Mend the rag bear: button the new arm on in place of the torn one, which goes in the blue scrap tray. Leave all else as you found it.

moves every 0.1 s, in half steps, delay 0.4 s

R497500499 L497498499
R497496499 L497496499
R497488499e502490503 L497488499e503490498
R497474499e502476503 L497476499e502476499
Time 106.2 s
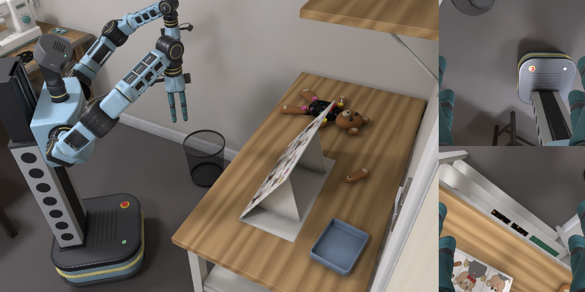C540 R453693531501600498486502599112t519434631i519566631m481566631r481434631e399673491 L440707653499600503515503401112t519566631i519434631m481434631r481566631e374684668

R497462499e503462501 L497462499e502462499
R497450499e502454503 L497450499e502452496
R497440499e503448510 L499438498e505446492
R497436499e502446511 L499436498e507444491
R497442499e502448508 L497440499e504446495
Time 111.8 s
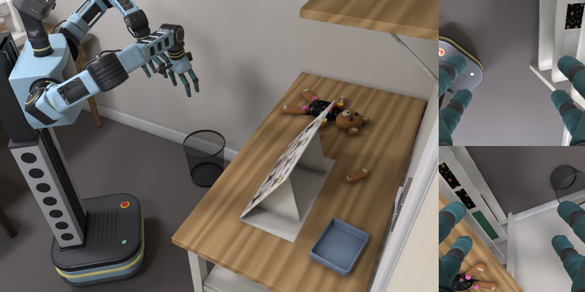C540 R457699572513599508441501581080t519452631i519548631m481548631r481452631e412639501 L430703601524597491581475446080t519548631i519452631m481451631r481548631e373641672

R502546536503486494500 L486538453492480495500
R501538530502490496500 L489532462495484496500
R500522516502494496500 L493520476497490495500
R498510508 L496508489
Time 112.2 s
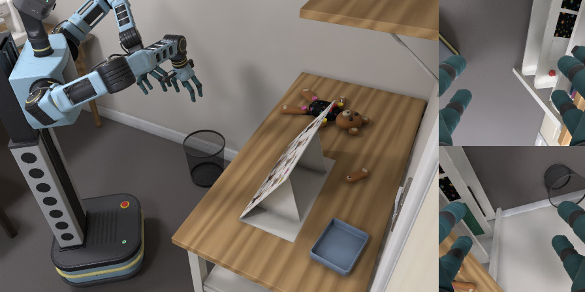C540 R458711582515598512433501574080t519452631i519548631m481548631r481452631e415645508 L427712589530595491588469464081t519548631i519452631m481451631r481548631e379639664

hold
L499498498500500500500
hold
hold
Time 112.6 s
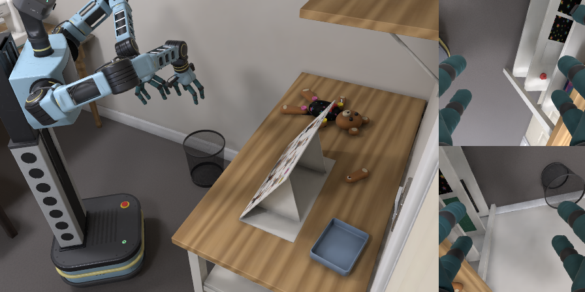C540 R458718586516598514429502570080t519452631i519548631m481548631r481452631e417649512 L426718583534594492590465473081t519548631i519452631m481451631r481548631e384639657

hold
hold
R496498498 L496498500
R496496498
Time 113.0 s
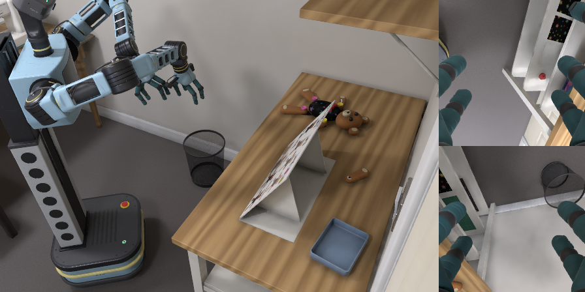C540 R458718586517598515429502570080t519452631i519548631m481548631r481452631e417649512 L426717583534594492590465473081t519548631i519452631m481451631r481548631e384639657

hold
hold
hold
hold
B503501499
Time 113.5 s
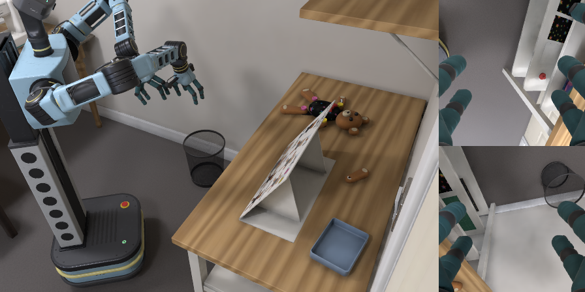C540 R458717586517598515429502570080t519452631i519548631m481548631r481452631e417649512 L426717583534594492590465473081t519548631i519452631m481451631r481548631e384639657

B508502498
B513503497
B519504496
L500500500 B525505495
B529506493
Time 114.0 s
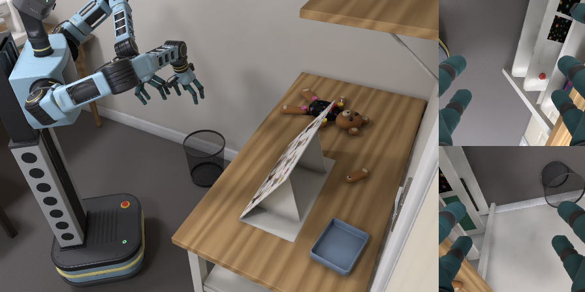C540 R459717586517597515429502570080t519452631i519548631m481548631r481452631e418649512 L427717583534594492590465473081t519548631i519452631m481451631r481548631e386639658

B534508492
B538509491
B542509490
B546510490
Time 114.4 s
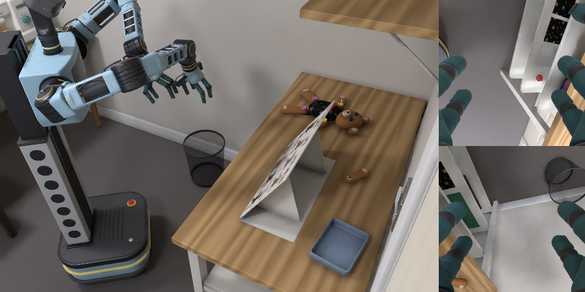C540 R468717588517598514430502571080t519452631i519548631m481548631r481452631e424649514 L436717585534594491589465472081t519548631i519452631m481451631r481548631e393639660

B549511489
B552511488
B554511488
B556512487
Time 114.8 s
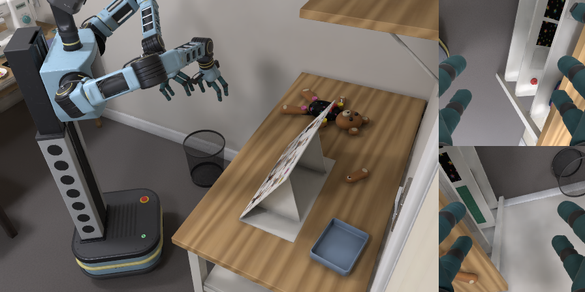C540 R488717591517597514432502573080t519452631i519548631m481548631r481452631e443649518 L456717589533594490588465469081t519548631i519452631m481451631r481548631e417639666

B557512487
B557512487
B557512487
B556512487
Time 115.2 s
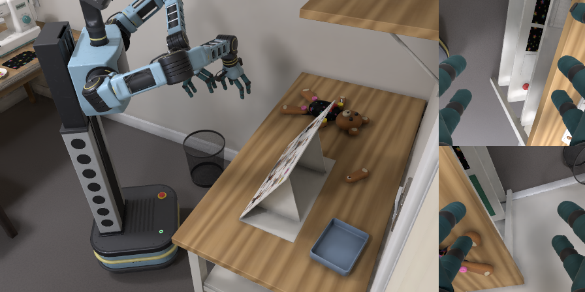C540 R511717593518598513435502576080t519452631i519548631m481548631r481452631e464649523 L479717593533594489587465466081t519548631i519452631m481451631r481548631e444639671

B555512487
B554512488
B552511488
B548511489
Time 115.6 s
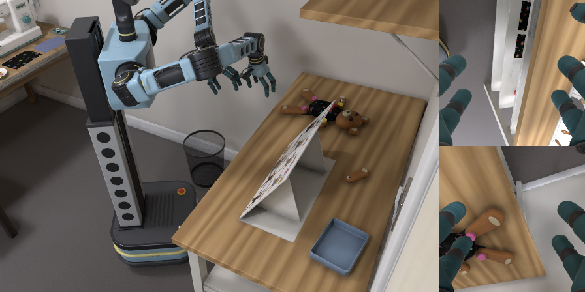C540 R534717595518598513438502578080t519452631i519548631m481548631r481452631e480649525 L501717595532594487586465463081t519548631i519452631m481451631r481548631e465639674

B545510490
R495498499500500500500 B542509490
B538508491
B533507492
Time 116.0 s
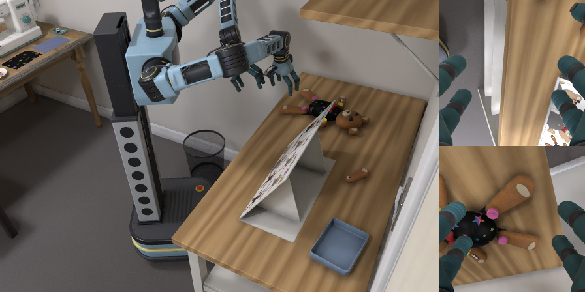C540 R560718596519598512441502581080t519452631i519548631m481548631r481452631e506649529 L527717598532594486584465459081t519548631i519452631m481451631r481548631e498639678

B528506494
B524506495
R496496500 B519504496
B513503497
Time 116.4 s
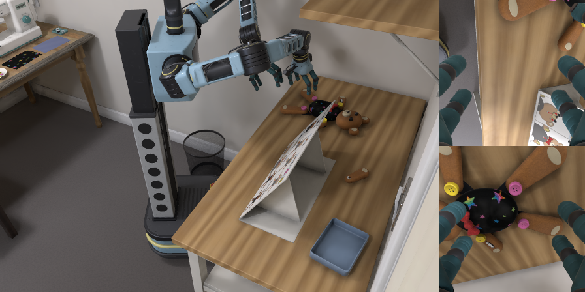C540 R576718596519598511443501582080t519452631i519548631m481548631r481452631e521649530 L544717598531594485583465457081t519548631i519452631m481451631r481548631e517639680

B507502498
hold
hold
hold
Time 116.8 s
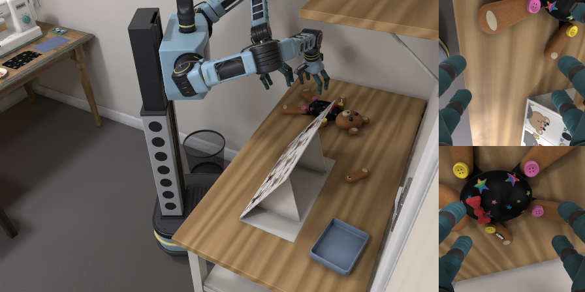C540 R585718596519598511444501583080t519452631i519548631m481548631r481452631e529649531 L553717599531594485583465456081t519548631i519452631m481451631r481548631e526639680

hold
hold
B502501500
B510503500
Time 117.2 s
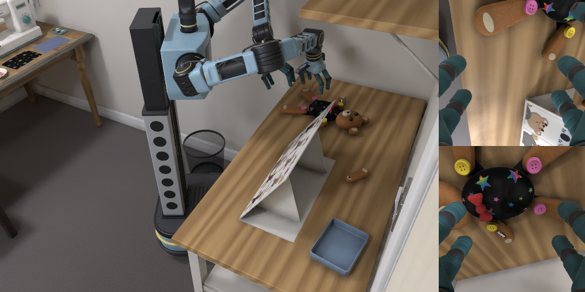C540 R585717596519598511444502583080t519452631i519548631m481548631r481452631e529649531 L553717599531594485582465455081t519548631i519452631m481451631r481548631e527639680

B523506500
B534509500
B541511500
B542511500
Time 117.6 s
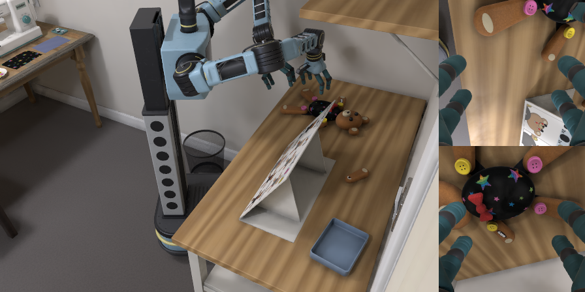C540 R586717596519597511444502583080t519452631i519548631m481548631r481452631e531649532 L554717599532594485582465455081t519548631i519452631m481451631r481548631e529639681

B538510500
B530508500
B518505500
hold
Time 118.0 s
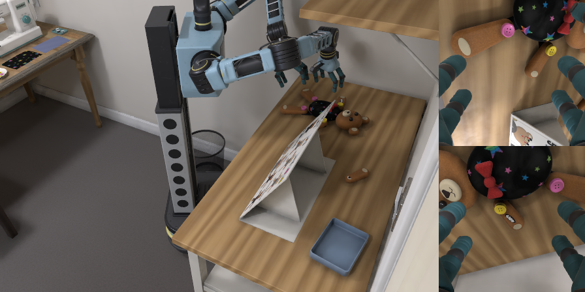C540 R605718600519598511444501583080t519452631i519548631m481548631r481452631e548649536 L573718603531594485583466456081t519548631i519452631m481451631r481548631e546639685

hold
hold
hold
hold
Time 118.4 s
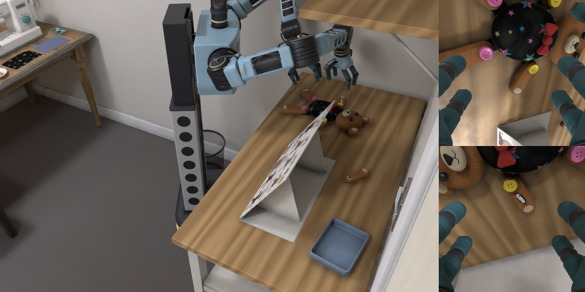C540 R613718602519598511444501583080t519452631i519548631m481548631r481452631e557648537 L581717605531594485583465455081t519548631i519452631m481451631r481548631e554639687

hold
hold
hold
hold
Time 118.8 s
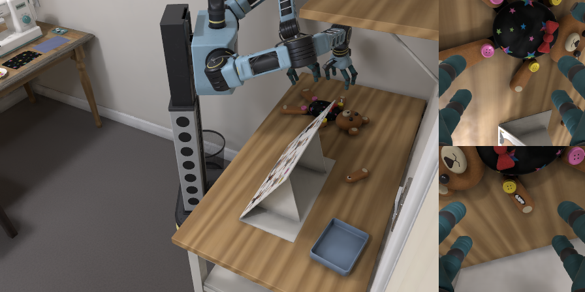C540 R612717602519598511444501583080t519452631i519548631m481548631r481452631e557649537 L580717605531594485582465456081t519548631i519452631m481451631r481548631e554639687

hold
hold
hold
R498502501t500509500i500490500m500490500r500510500 L500502500499498498500t500496500i500505500m500506500r500495500
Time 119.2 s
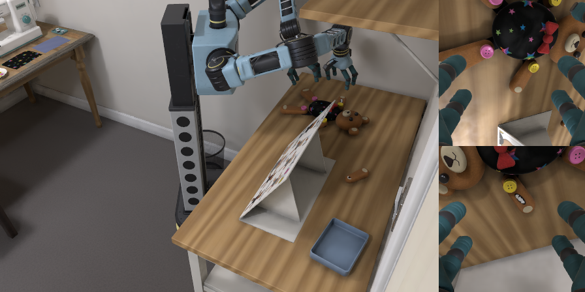C540 R612717602519598511444502583080t519452631i519548631m481548631r481452631e557649537 L580717605531594485582465455081t519548631i519452631m481451631r481548631e554639687

R501506502502498499500t500512500i500487500m500487500r500513500 L502506499498496497500
R501512502t500512500i500488500m500488500r500512500 L505510497500496496500t500496500i500505500r500495500
R504516502501496497500t500512500i500488500m500488500r500512500 L508512498499494494500t500496500i500505500m500505500r500495500
R504518502501496497500t500503500i500494500m500494500r500506500 L510514497498494492500t500496500i500505500m500505500r500495500
R505520504501496497500t500513497i500480496m500480496r500520496 L511518498496492493500t500496500i500505500m500505500r500495500
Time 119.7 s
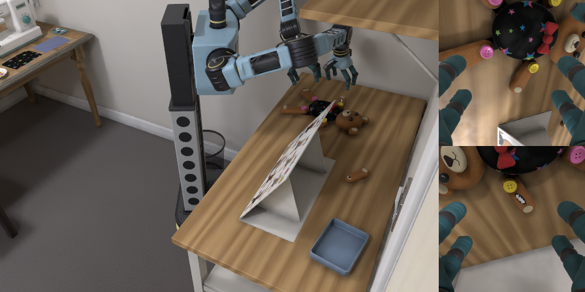C540 R613718602519598511444501583072t519456631i519544631m481544631r481456631e557649537 L581718605532594485583465456077t519547631i519453631m481454631r481547631e554639686

R506522506503496498500t500503500i500497500m500497500r500503500 L511518498496492493500t500496500i500505500m500505500r500495500
R506524506503494498500t500514497i500482496m500482496r500518496 L511520498497490490500t500495500i500505500m500505500r500495500
R506524506502494496500t500498501i500504501m500504501r500496501 L512520497497490490500t500495500i500505500m500505500r500495500
R506524503502494496500i500505501m500505501r500495501 L512522497497490490500t500495500i500505500m500505500r500495500
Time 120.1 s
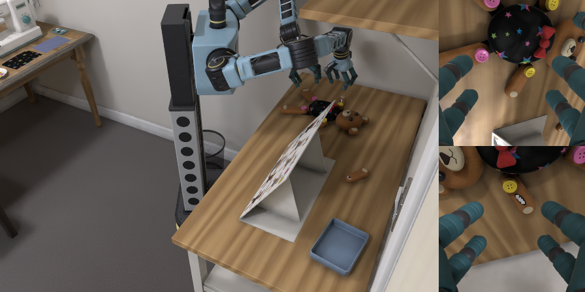C540 R614720602520597512443502582049t519468631i519533631m481533631r481467631e557650538 L582720605535592485583462459068t519542631i519458631m481459631r481542631e555640685

R506526506502494496500 L514522496497490490500t500495500i500505500m500505500r500495500
R506528506502494496500 L515524498496490489500t500495500i500505500m500505500r500495500
R507528508502494496500 L517524497496488489500t500495500i500505500m500505500r500495500
R507528508502494496500 L514522496496488489500t500495500i500505500m500505500r500495500
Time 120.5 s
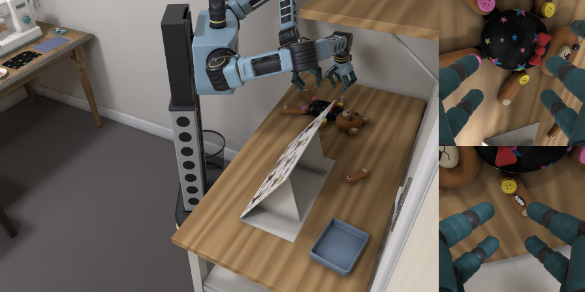C540 R615725604521597514440501580029t519476630i519522630m481522630r481478630e558654538 L586724604541590485583456465055t519536631i519464631m481465631r481536631e557641683

R509528507502494496500 L514522496497490490500t500495500i500505500m500505500r500495500e508508479
R508526505502494496500 L514522496497490490500t500494500i500505500m500505500r500495500
R506526503501494497500 L514522496497490490500t500494500i500505500m500505500r500495500
R506524503501494497500 L512520497497490490500t500494500i500505500m500505500r500495500
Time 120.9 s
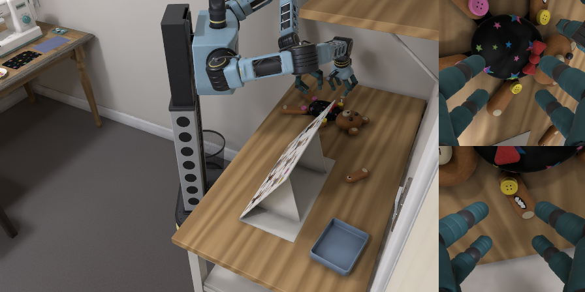C540 R617731605522596517437501577040t519472631i519528631m481528631r481472631e559657539 L589728604548587486582450472044t519530631i519470631m481470631r481530631e559644680

R505524504503494498500 L511518498497492490500t500494500i500505500m500505500r500495500
R505520504 L511518498497492490500t500494500i500505500m500505500r500495500
R505518504502496496500 L511516498498492492500t500494500i500505500m500505500r500495500
R503518505501496497500 L511514498498492492500t500494500i500505500m500505500r500495500
